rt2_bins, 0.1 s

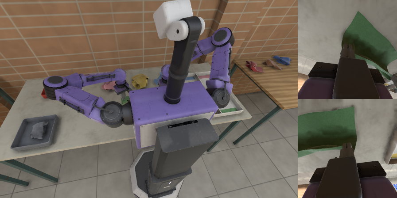R 379 -110 910, 0 0 -100, -2 -100 0, 2. L 395 197 911, 1 0 -100, 40 -92 0, 3. Base. Camera -283 189 1667, 63 -17 -76, -23 -97 3

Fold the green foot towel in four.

0 123 128 126 128 128 128 250 123 129 126 129 127 141 243 128 128 128
